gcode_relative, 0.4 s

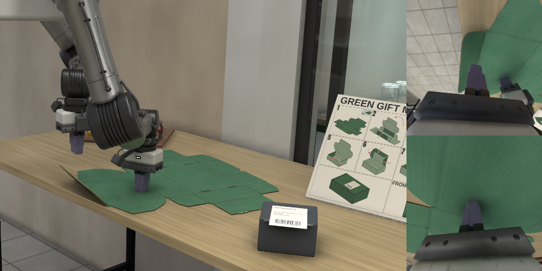R 290 -132 15, 0 0 -100, -56 83 0, 0. L 147 -31 110, 0 0 -100, 100 -1 0, 0. Base. Camera -422 -1490 532, 54 81 -24, 84 -54 4

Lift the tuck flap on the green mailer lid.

T1 G91 G1 X-0.9 Y-1.3 Z18.9 A0.0 B0.0 C0.0 S0.3
T2 G91 G1 X8.6 Y15.3 Z-4.0 A0.4 B-0.6 C7.5 S1.2
